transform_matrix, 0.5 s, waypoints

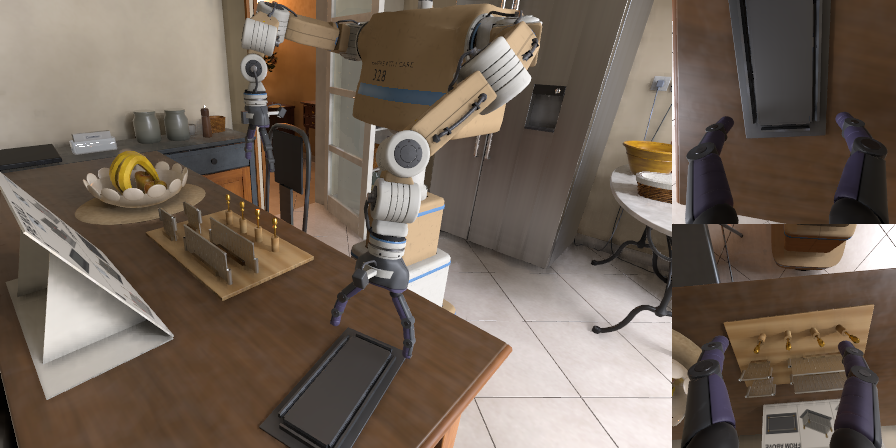R 444 -151 207, 0 0 -100, 0 100 0, 126, tips 0 -74 146, 0 74 147. L 512 417 44, 19 8 -98, 38 -92 0, 122, tips 0 70 146, 0 -69 147. Base. Camera 864 784 481, -54 -73 -42, -81 58 3
right matrix: -1.000 0.000 -0.002 0.444 0.000 1.000 -0.002 -0.151 0.002 -0.002 -1.000 0.207; gripper: 0.126; thumb: 0.000 -0.074 0.146; index: 0.000 0.074 0.147
left matrix: 0.905 0.381 0.192 0.512 0.373 -0.925 0.076 0.417 0.207 0.003 -0.978 0.044; gripper: 0.122; thumb: 0.000 0.070 0.146; index: 0.000 -0.069 0.147
base: 0.000 0.000 0.000

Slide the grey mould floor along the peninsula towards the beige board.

right matrix: -1.000 0.000 -0.001 0.444 0.000 1.000 -0.001 -0.151 0.001 -0.001 -1.000 0.207
left matrix: 0.903 0.382 0.196 0.514 0.373 -0.924 0.081 0.417 0.212 -0.001 -0.977 0.027; gripper: 0.110; thumb: 0.000 0.063 0.146; index: 0.000 -0.063 0.147
